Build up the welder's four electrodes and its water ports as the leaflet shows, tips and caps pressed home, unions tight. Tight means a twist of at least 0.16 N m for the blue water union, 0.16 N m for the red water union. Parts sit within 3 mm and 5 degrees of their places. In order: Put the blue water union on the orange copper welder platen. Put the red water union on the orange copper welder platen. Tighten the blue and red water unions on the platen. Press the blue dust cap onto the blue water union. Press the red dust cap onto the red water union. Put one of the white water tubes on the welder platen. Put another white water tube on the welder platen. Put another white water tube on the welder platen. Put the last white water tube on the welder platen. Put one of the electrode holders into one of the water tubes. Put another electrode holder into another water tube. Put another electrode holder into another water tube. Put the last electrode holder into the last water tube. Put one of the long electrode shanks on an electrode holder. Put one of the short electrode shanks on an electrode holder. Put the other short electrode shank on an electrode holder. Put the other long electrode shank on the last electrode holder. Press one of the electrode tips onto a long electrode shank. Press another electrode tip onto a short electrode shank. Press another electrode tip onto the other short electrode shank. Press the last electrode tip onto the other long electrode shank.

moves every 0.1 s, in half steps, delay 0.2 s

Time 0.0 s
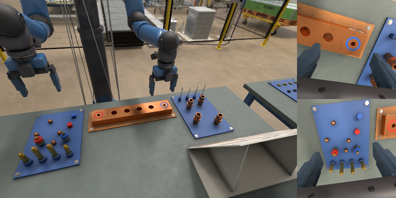C540 R404585358500600500594500534094e377550429 L515605391500600500594500534094e482548463

hold
B501501500
B505503498
L500500500 B511506496
B516509495
B520512494
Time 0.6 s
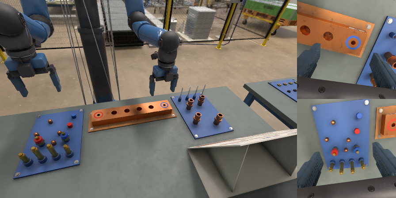C540 R404584357500600500594500534094e378550428 L516604389500600500594500533094e484548461

B524514492
B527515491
B529517490
B530518489
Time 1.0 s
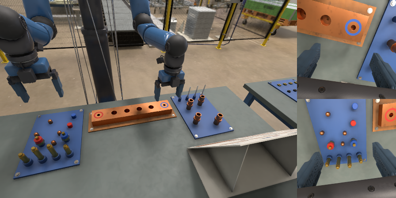C540 R411585348500600500595500531094e386550420 L522605378500600500595500531094e492548452

B530518489
B530517490
B530516490
B528515491
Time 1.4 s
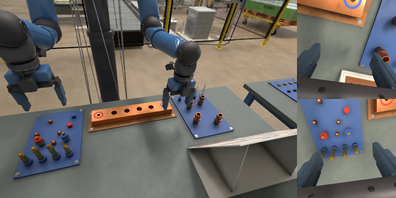C540 R417585338500600500596500528094e395550411 L530605364500600500596500528094e502548439

B524514492
B520512493
B516510494
B511507496
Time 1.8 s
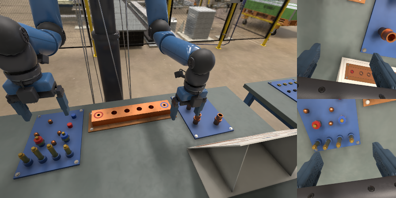C540 R423585329500600500597500526094e402550403 L536605352500600501597500526094e510548428

B506504498
hold
hold
hold
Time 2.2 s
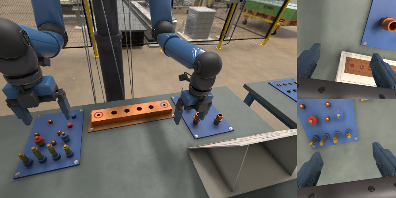C540 R424585327500600500597500525094e404550401 L538605349500600500597500525094e512548425

hold
hold
hold
R497516507500500500460 L510500518500500500460
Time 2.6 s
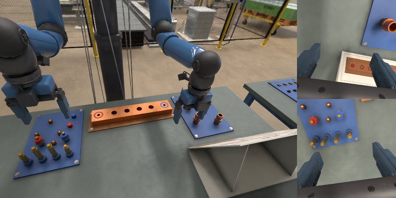C540 R424585327500600500597500525094e404550401 L538605349500600500597500525094e512548425

R491532516500500500460 L523498540500500500460
R486552525500500500460 L536496562500500500460
R483566531 L545496581
R484576536500500500460 L550498589500498500460
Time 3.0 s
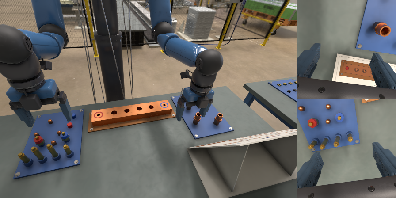C540 R422592330500600500597500525086e403553405 L543605357500600500597500525086e513551431

R484582536500500500469 L553498590500498500463
R485578530 L553498590
R488570525 L553500590502500499500
R491552519 L552500588
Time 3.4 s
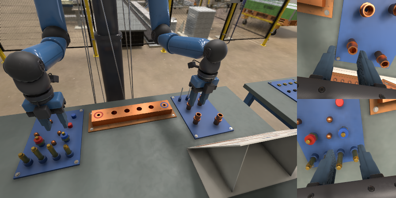C540 R419609338500600501597500525040e400557415 L554604377499600499597501526034e512556445

R494532509 L550498589
R498516504 L551498587
L546498580
L534498559
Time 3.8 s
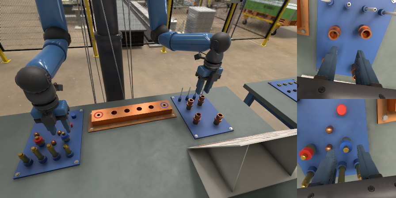C540 R417618340500600500597500525040e399558418 L566604397500600500597501526034e511559454

L524498537
L511500516
L503500505
hold
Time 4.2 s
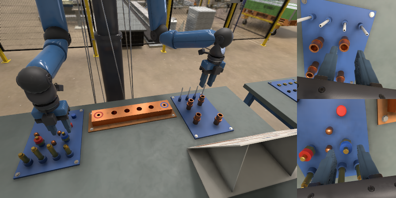C540 R418618340500600500597500525040e399558418 L571604406500600500597500525034e511559457

hold
R498516501
R498532501
R498534501
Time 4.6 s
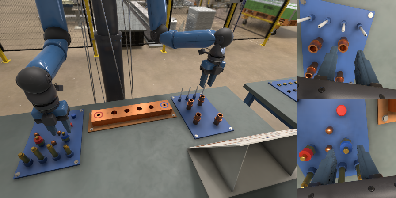C540 R417619340500600500597500525040e399558418 L571604406500600500597500526034e511559457

R500526500
R500516500
hold
hold
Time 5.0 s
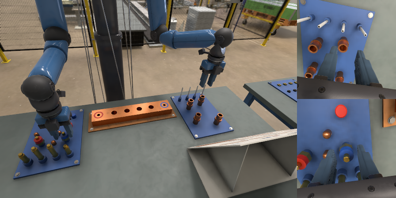C540 R417626340500600501597500525040e399557417 L571604406500600500597500526034e511559457

R500498500498500501473
hold
hold
hold
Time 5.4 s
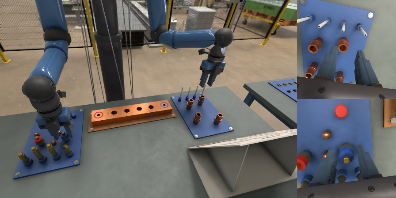C540 R417625340499600500597501525040e399557417 L571604406500600500597500526034e511559457

hold
hold
hold
hold
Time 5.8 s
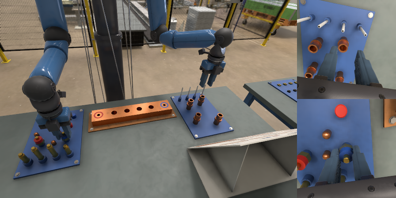C540 R417625340499600500597501525025e399557417 L571604406500600500597500526034e511559457

R500480500
R504460502
R524454513502500499500
R549460524
R573474534
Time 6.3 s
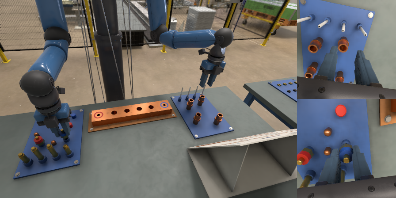C540 R419619341500600500597500525025e399558419 L571604406500600500597500526034e511559457

R589488543 L500500500
R594496547
R594500547
R593500545
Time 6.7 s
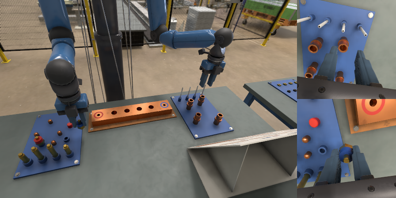C540 R438615350499600500597501525025e403558422 L571604406500600500597500526034e511559457

R593500545
R593500545
R593500545
R595500546
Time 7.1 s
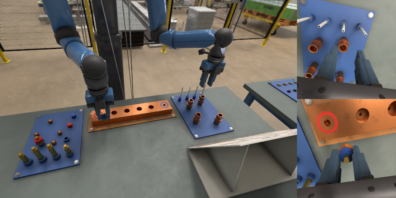C540 R459615360499600500597501525025e409557422 L571604406500600500597500526034e511559457

R594500547
R593500545
R593500545
R593500545
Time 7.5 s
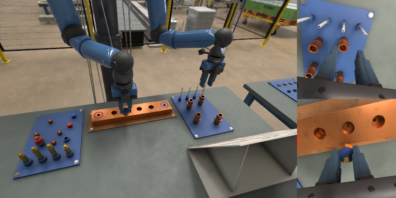C540 R480616370499600500597501525025e418555421 L571604406500600500597500526034e511559457

R593500545
R594498544
R593498545
R589500543
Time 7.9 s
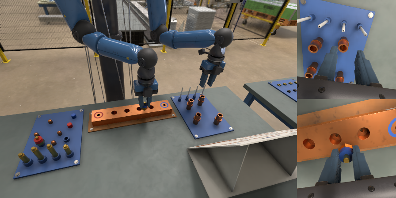C540 R501616381499600500597501525025e432549420 L571604406500600500597500526034e511559457

R581500539
R562498530
R538496520
R517498510
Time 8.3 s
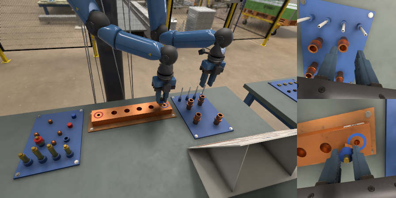C540 R518616389499600500597501525025e446540419 L571604406500600500597500526034e511559457

R504498502
hold
R499498498
hold
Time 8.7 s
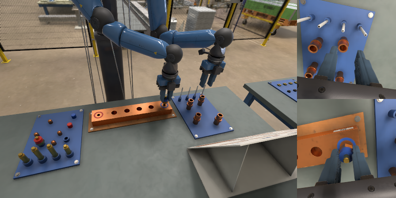C540 R520616390500600500597500525025e449538419 L571604406500600500597500526034e511559457

hold
R500504500
R500510500
R500510500
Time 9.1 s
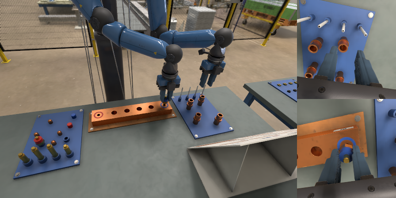C540 R520617390500600500597500525025e449538419 L571604406500600500597500526034e511559457

R500512500
R500512500
R500510500500508500500
R500504500499544498500
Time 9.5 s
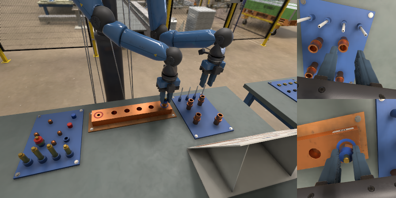C540 R520620390500600500597500525025e450537419 L571604406500600500597500526034e511559457

R500502500499582498500
R500502500500598500500
R500502500500602500500
R500502500500602500500
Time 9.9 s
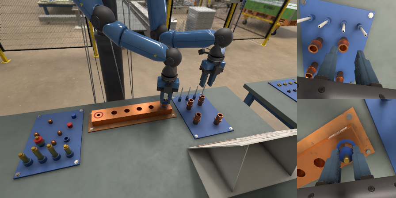C540 R520620390500600500596500473025e450537419 L571604406500600500597500526034e511559457

R500502500500602500500
R500502500500602500500
R500502500500602500500
R500502500500602500500
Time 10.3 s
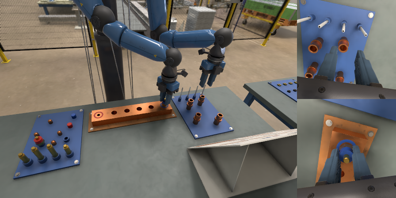C540 R520620390500600500549500413025e450537419 L571604406500600500597500526034e511559457

R500502500500594500500
R500502500500558500500
R500502500500520500500
hold
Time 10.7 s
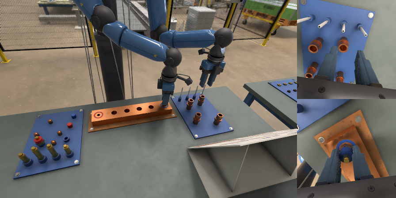C540 R520620390500600500487500401025e450537419 L571604406500600500597500526034e511559457

hold
R500500500500500500500
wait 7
R500500500500500500515
hold
hold
hold
hold
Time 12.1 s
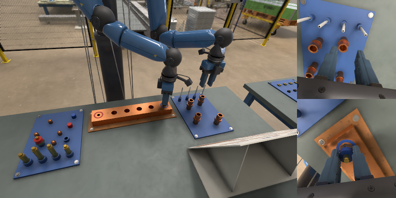C540 R520620390500600500485500401025e450537419 L571604406500600500597500526034e511559457

hold
R500498500500490500500
R500500500500452500500
R500502500500418500500
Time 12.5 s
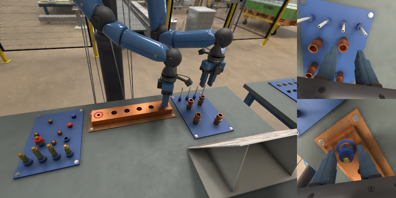C540 R520620390500600500488500401040e450537419 L571604406500600500597500526034e511559457

R500502500500404500500
R500500500500402500500
R500498500500402500500
R498498501500400500500
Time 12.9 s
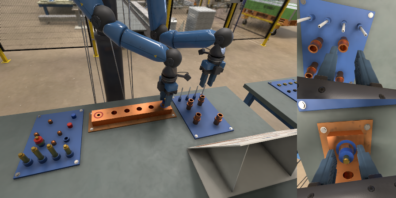C540 R520620390500600500554500416040e450537419 L571604406500600500597500526034e511559457

R498500501500402500500
R500500500500402500500
R500500500500400500500
R500496497500412500500
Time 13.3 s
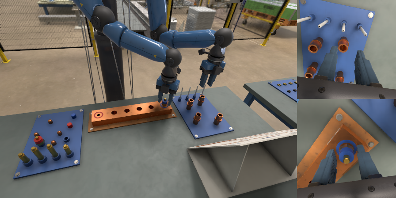C540 R520620390500600500597500477040e450537419 L571604406500600500597500526034e511559457

R500482486500448500500
R498468470
R485460447
R467460432501500502500
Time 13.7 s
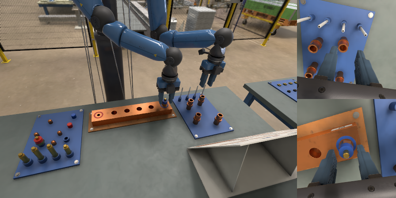C540 R520617387500600500598500519040e449537418 L571604406500600500597500526034e511559457

R443476432
R425494438500498500500
R412504447
R406506456
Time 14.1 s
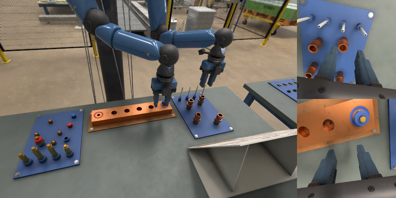C540 R509611372500600500598500520040e441542413 L571604406500600500597500526034e511559457

R403506463498498501500
R403506466
R404506467
R404506467500498500500
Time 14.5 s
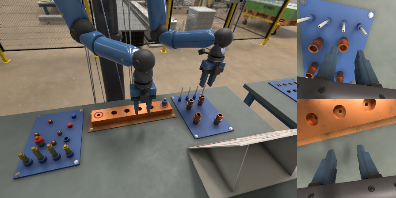C540 R487612363500600500598500521040e426550414 L571604406500600500597500526034e511559457

R402506468
R401506469
R402506471500498503500
R402506471
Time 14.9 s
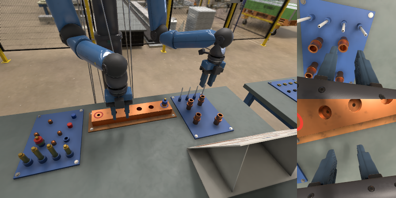C540 R466614356501600500598499522040e414555417 L571604406500600500597500526034e511559457

R402506471
R401506469500498500500
R402506468
R403506470
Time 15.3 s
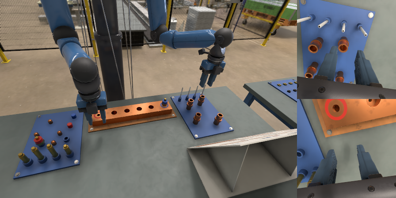C540 R443615349501600500597499523040e405557419 L571604406500600500597500526034e511559457

R403504470500498503500
R401504469
R401506469
R403506470500498500500
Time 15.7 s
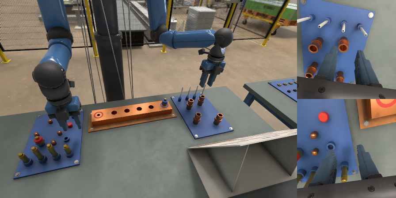C540 R421616342500600500597500525040e399558419 L571604406500600500597500526034e511559457

R407504472
R416502474
R437502480
R462502488498498501500
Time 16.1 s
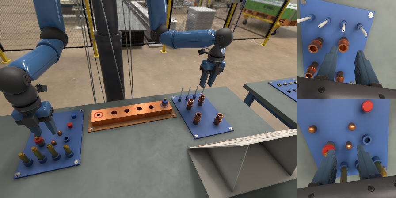C540 R401617336501600500597499526040e395557416 L571604406500600500597500526034e511559457

R484500494
hold
hold
R500500500
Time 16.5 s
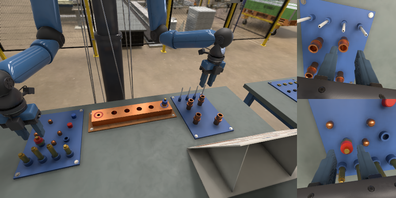C540 R395618334500600500596500526040e393557414 L571604406500600500597500526034e511559457

R500504500
R500518500
R500532500
R500534500
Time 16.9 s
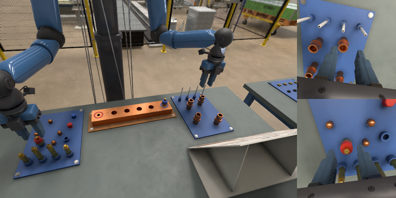C540 R396619334500600500596500526040e393557414 L571604406500600500597500526034e511559457

R500528500
R501516502
hold
hold
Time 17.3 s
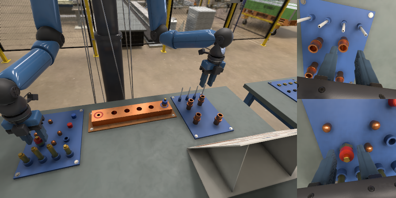C540 R396625334500600500596500526040e393557414 L571604406500600500597500526034e511559457

R498498501500500500473
hold
hold
hold
hold
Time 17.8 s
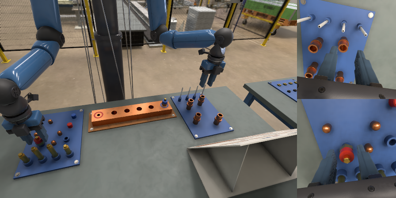C540 R395625334500600500596500526027e393557414 L571604406500600500597500526034e511559457

hold
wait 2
R500480500 L479502495
R504460502 L458506488
R520462515 L435512480
